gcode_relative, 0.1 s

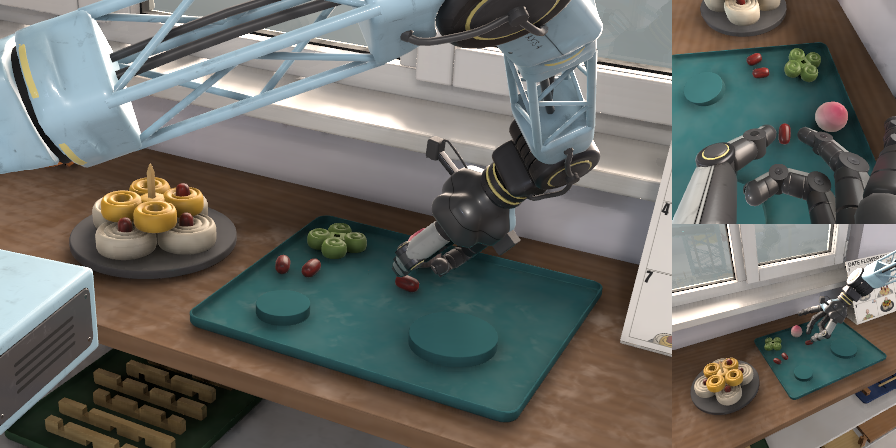R 723 -255 59, 22 62 -75, 94 -34 0, 28, tips 0 -23 176, 30 125 156, 0 29 178, -30 -25 119. Camera -548 -597 716, 85 31 -42, 35 -94 2

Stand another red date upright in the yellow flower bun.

G91 G1 X0.0 Y-0.1 Z-1.1 A0.0 B0.0 C0.0 S28.1
